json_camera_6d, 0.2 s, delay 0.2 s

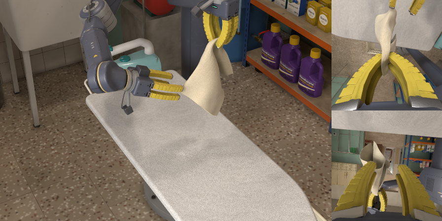R 25 -74 1704, 84 9 54, -42 -53 74, 54. L 161 -203 1659, 2 81 59, -70 -41 58, 2. Camera 2015, -2 -81 -59
{"right": {"position": [0.025, -0.074, 1.704], "rotation": [-0.348, 0.844, 0.408, -0.417, -0.529, 0.739], "gripper": 0.054}, "left": {"position": [0.161, -0.203, 1.659], "rotation": [-0.714, 0.424, -0.558, -0.700, -0.411, 0.583], "gripper": 0.002}}

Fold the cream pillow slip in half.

{"right": {"position": [0.025, -0.074, 1.704], "rotation": [-0.348, 0.844, 0.408, -0.417, -0.529, 0.739], "gripper": 0.053}, "left": {"position": [0.161, -0.203, 1.659], "rotation": [-0.714, 0.423, -0.558, -0.700, -0.411, 0.584], "gripper": 0.005}}
